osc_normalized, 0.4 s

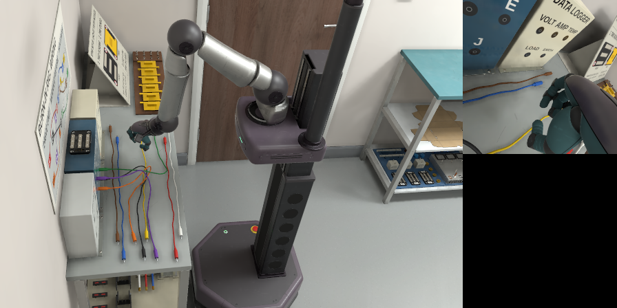R 490 -115 80, 6 -10 -99, 65 -75 11, 11, tips 17 29 107, 18 66 108, 7 43 74, -10 40 66, -21 39 60. Base. Camera 494 1208 1295, -20 -70 -68, -98 17 11

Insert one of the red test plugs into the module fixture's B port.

[-0.215, -0.203, -0.015, -0.242, 0.166, 0.349, 0.77, 0.000, 0.000, 0.000, 0.000, 0.000, 0.000, 0.000, 0.000, 0.000, 0.000, 0.000, 0.000, 0.000, 0.000, 0.000, 0.000, 0.000, 0.000]
